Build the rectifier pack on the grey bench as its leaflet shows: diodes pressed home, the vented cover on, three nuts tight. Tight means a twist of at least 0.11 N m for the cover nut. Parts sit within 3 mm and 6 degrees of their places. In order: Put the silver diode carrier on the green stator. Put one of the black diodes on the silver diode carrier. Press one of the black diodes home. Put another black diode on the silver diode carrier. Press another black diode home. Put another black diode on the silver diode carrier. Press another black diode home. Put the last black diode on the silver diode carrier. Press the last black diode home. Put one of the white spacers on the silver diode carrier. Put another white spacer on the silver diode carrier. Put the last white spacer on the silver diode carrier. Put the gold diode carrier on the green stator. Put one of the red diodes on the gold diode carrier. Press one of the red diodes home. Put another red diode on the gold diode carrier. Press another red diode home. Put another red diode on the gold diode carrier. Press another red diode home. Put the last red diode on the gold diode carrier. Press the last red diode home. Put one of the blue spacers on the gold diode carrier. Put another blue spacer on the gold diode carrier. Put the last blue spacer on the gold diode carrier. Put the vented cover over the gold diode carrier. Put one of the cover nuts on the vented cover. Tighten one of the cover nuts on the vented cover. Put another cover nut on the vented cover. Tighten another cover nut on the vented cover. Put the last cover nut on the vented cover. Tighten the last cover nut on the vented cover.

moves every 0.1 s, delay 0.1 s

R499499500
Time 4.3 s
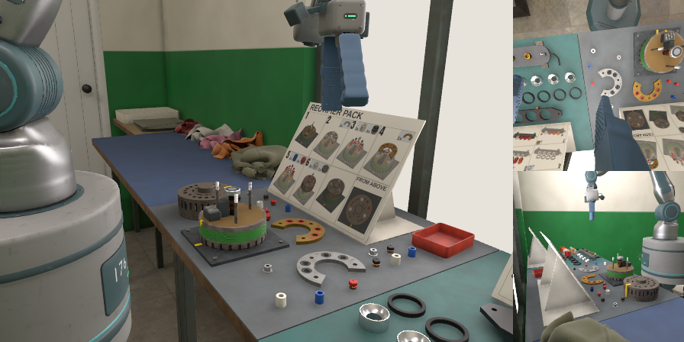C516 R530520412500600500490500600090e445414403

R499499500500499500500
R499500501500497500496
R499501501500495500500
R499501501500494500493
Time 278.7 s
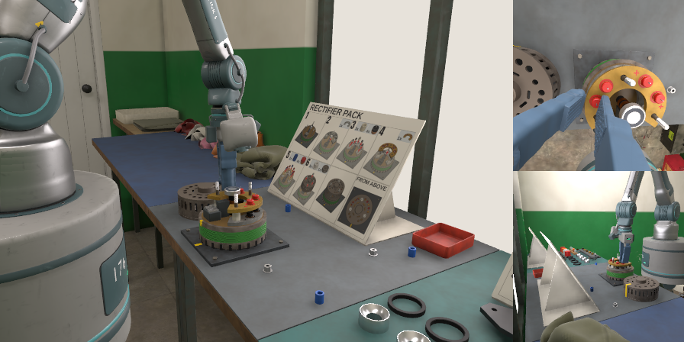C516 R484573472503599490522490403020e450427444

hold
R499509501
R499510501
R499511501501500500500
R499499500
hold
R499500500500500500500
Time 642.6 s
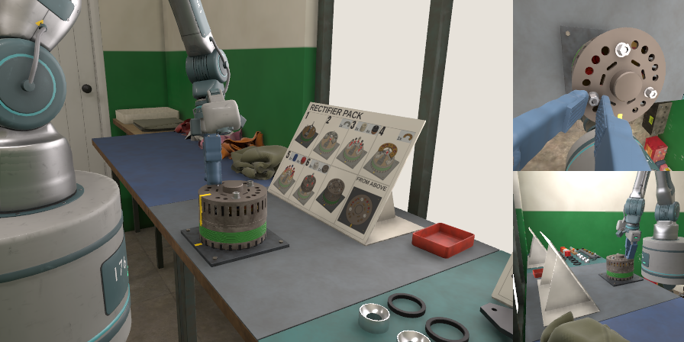C516 R477568466506596474525474407016e443424444

R501499499500482500500
R502499499500485500500
R501499498501489500500
hold
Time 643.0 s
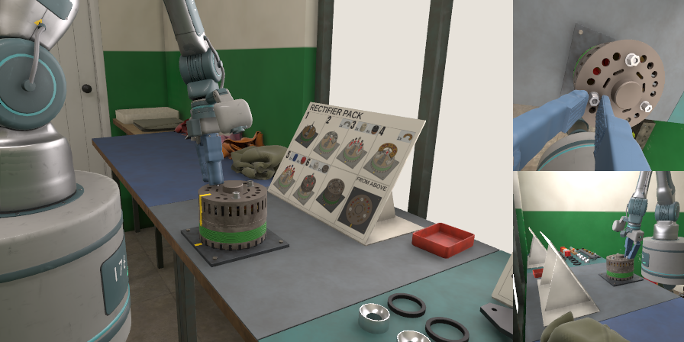C516 R478568465513596477548474416016e442423443

hold
R500499500500500500500
hold
R499499499
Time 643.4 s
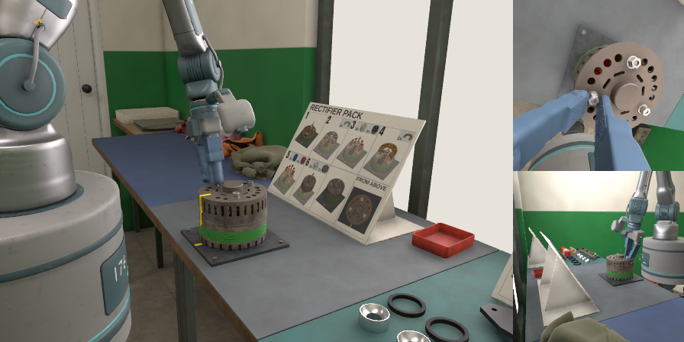C516 R478568465514597478552474418016e442423443

hold
hold
R499499500500500499500
R498499500500500499493
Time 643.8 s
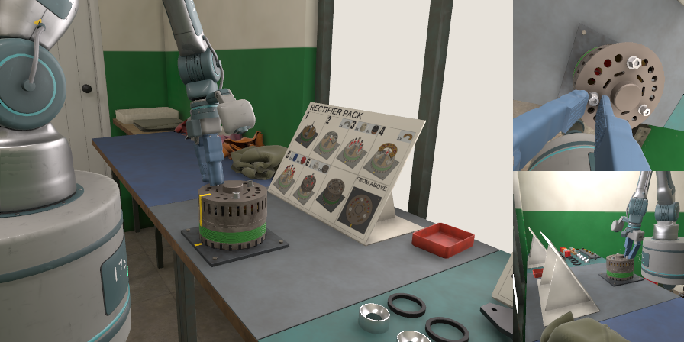C516 R478568465514597478552474418016e442423443

R498499500
hold
hold
hold
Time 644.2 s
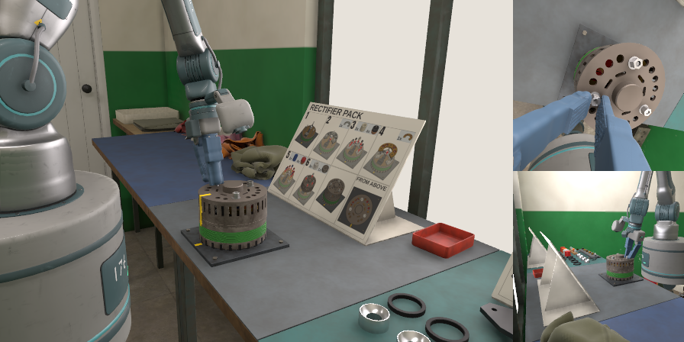C516 R478569466514596478552474419012e441423443

R499499499500500500497
R499499499500500500497
R499499499501504500500
R498499499501509500500
R498499499500514500500
R497499500500517500500
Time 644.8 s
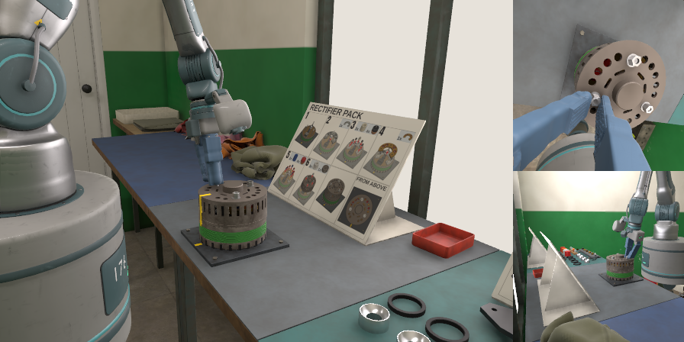C516 R477569466512597477544474414012e442423443

R497499500500518500500
R497499500500519500500
R497499500500519500500
R497499500501518499500
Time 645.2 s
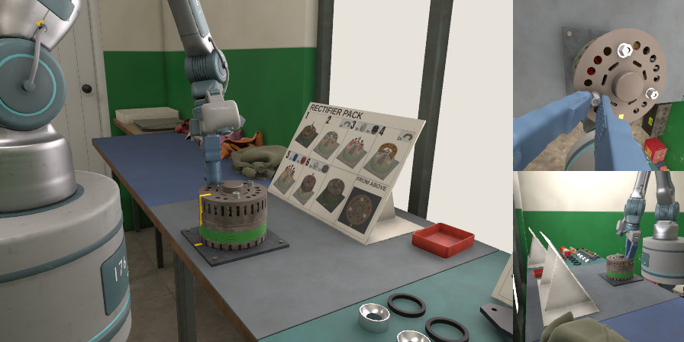C516 R477569466505596474519474405011e443424444

R498499500501518499500
R498499499500519500500
R498498499500519500500
R498499499500518500500
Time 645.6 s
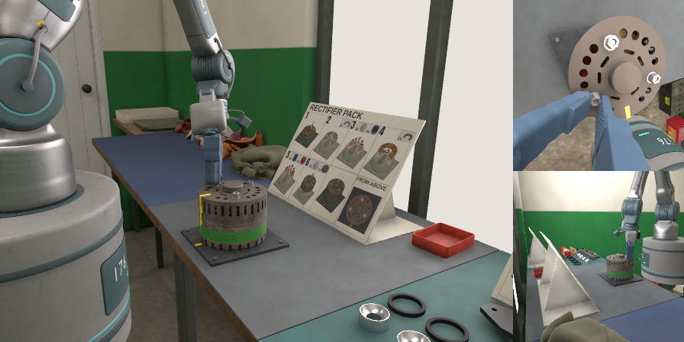C516 R476569467499597474493474404011e445425445

R498499500501518500500
R498499500500519500500
R498499500500519500500
R498499499500519500500
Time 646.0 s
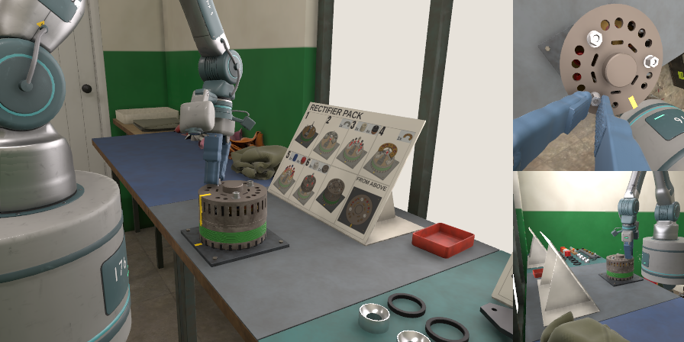C516 R476569467491597475466474409011e447426444

R498499499500518500500
R498499499500518500500
R498499499500519500500
R498499500500519499500
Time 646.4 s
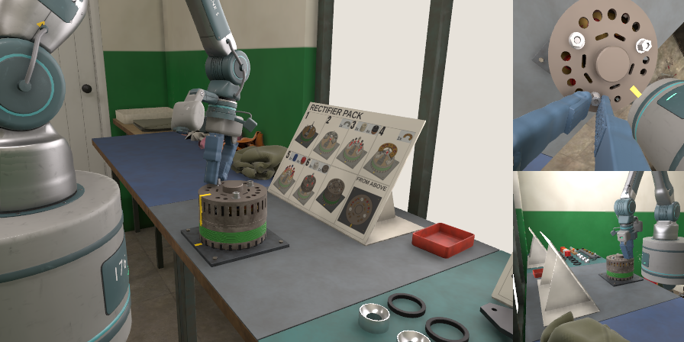C516 R475569468485597479443474422011e449426443

R498499499500519499500
R498499499500518500500
R498499499500518500500
R498499499500519500500
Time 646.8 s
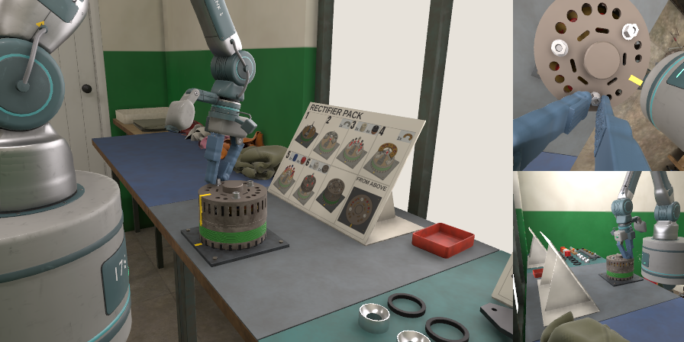C516 R475569469480597484424475440012e451426442

R498499499500519500500
R498499499500519500500
R498499499500519500500
R498499499500518500500
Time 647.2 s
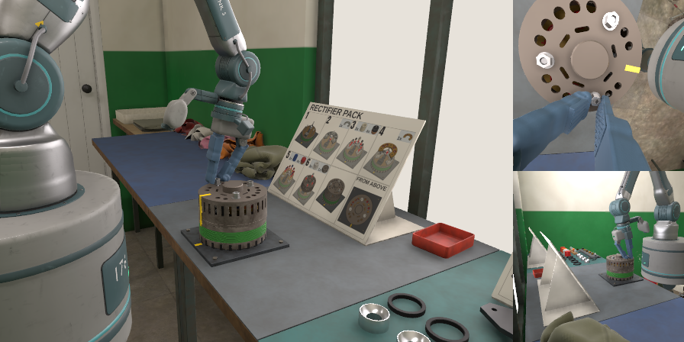C516 R476569470477597491410475464012e452426440

R498499499500518500500
R499499499500518500500
R498499498500516501500
R498499498500512500500
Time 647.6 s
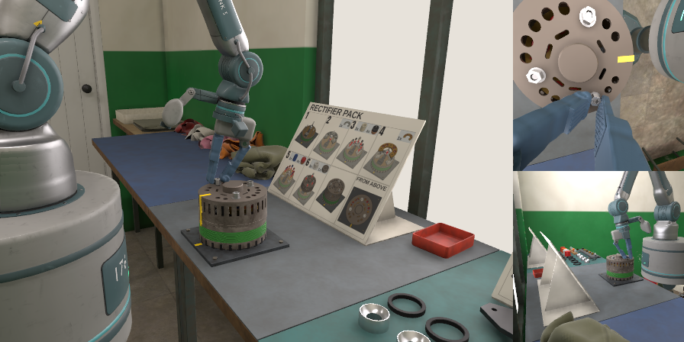C516 R476569471475597498404475489012e453426438

R498499498499506500500
hold
R497499497
hold
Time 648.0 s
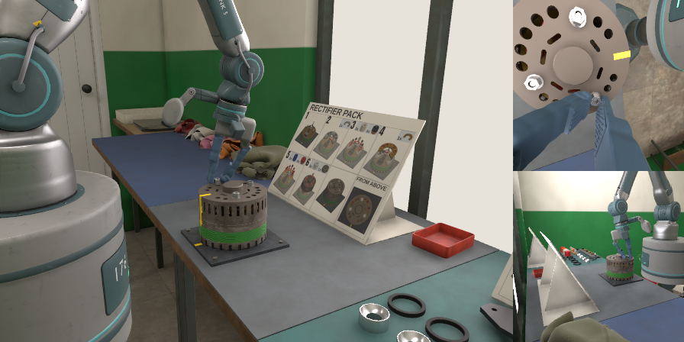C516 R476569471475597499403475497012e453426438

R499499499500500500500
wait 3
R498499498500500500505
R497499497
hold
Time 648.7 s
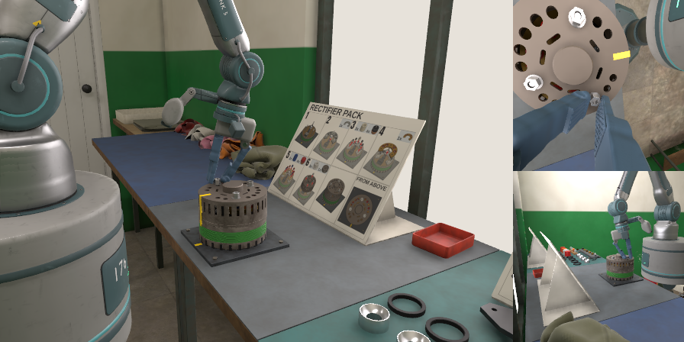C516 R476569471475597499403474497016e454426438

hold
R499499499
R498499499500499500500
R498499499500495500500
R498499498501491500500
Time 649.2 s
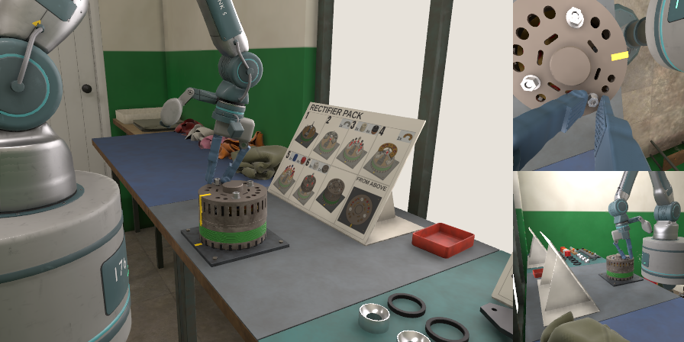C516 R475569470475597499403475496017e453426438

R499498497501487500500
R499498497500483500500
R498499497500481500500
R498499497500481500500
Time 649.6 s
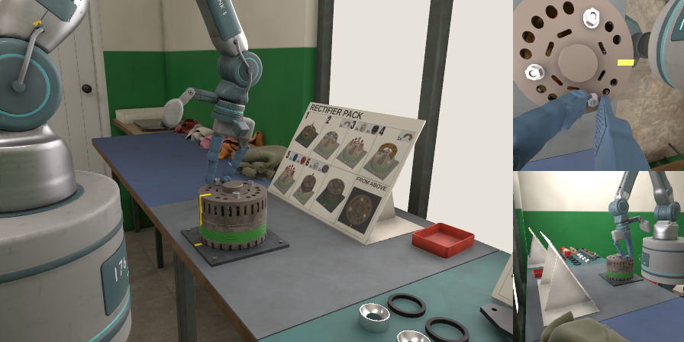C516 R475569470475597494407474475017e453426439

R499498497500482499500
R499498497500482499500
R499499497500482500500
R499499497499481500500
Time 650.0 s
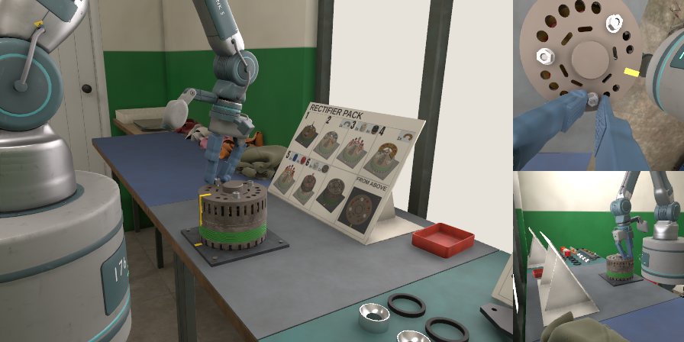C516 R475568469478597488417475451017e452426440

R499499497499481500500
R499498497500482500500
R500499496500482500500
R500499496500482500500
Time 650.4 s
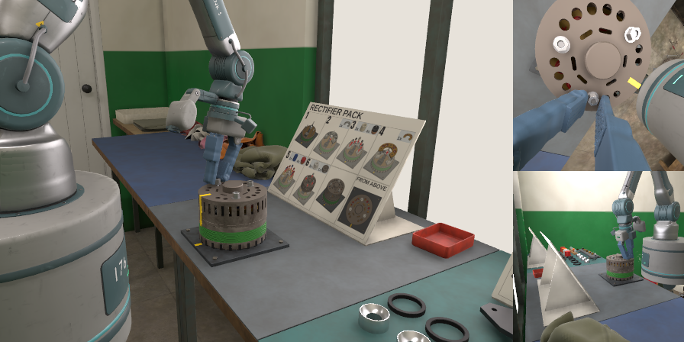C516 R475568468482597482433474430017e450426442

R500499497500482500500
R500498497500481499500
R500499497500481499500
R500499497500482500500
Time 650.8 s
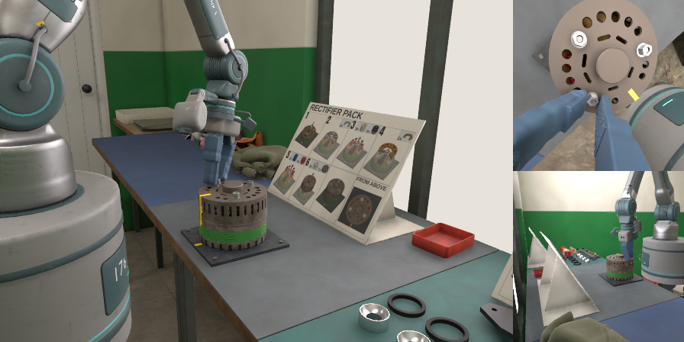C516 R475568467488597477456474414017e449426443

R501499497500482500500
R501499497500482500500
R500499497500482499500
R500499497500481499500
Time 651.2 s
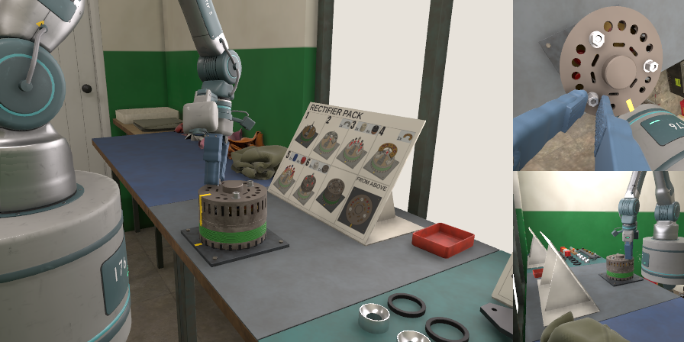C516 R476569466494597475480474405017e447425444

R501498497500481500500
R501499498500482500500
R501499498500482500500
R501499498500482500500
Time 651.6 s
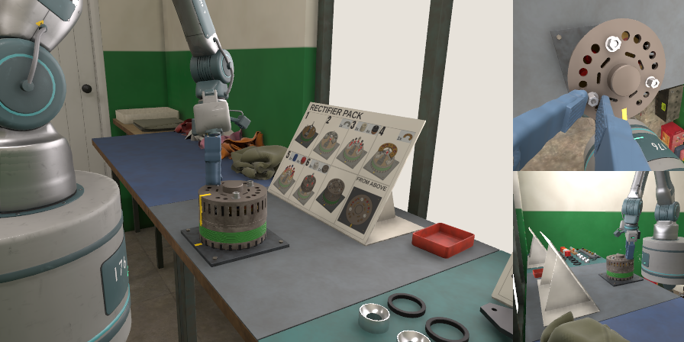C516 R476569466502597474507474404017e445425444

R502499498500482499500
R502499498500481499500
R501499498500481500500
R501499498500482500500
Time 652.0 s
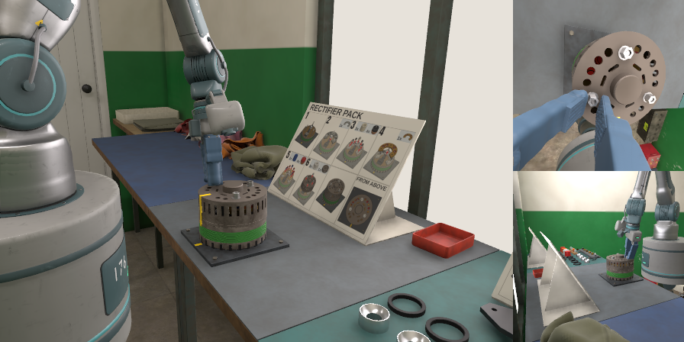C516 R477569465509597476533474409017e443424444

R501499499500486500500
R500498499500489500500
hold
R499499499501498499500
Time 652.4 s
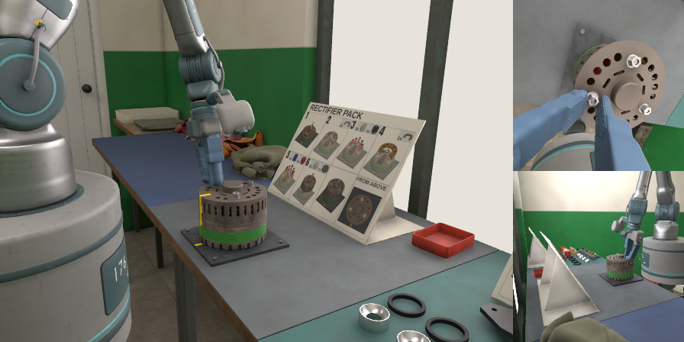C516 R478569465513597478551474418017e442423443

hold
hold
R499498500
R499498501500500500493
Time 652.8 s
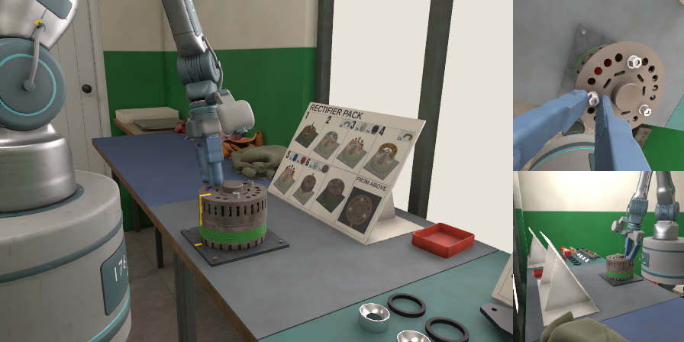C516 R478569465514597478551474418017e442423443

R499498501
hold
R499498499500501500496
hold
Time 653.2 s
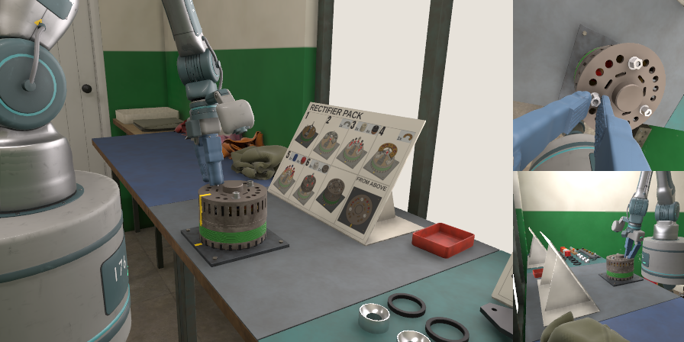C516 R478569466514597478551474418012e441423443

R500498499500500500500
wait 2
R500498499500501500500
R499499499500504500500
R499499499500509500500
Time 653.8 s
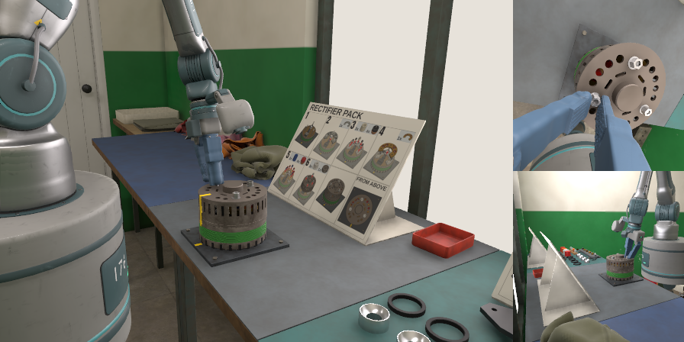C516 R478569466513597478551474418011e442423443

R498499499500514500500
R498499499501517499500
R498499500501518499500
R498499500500519500500
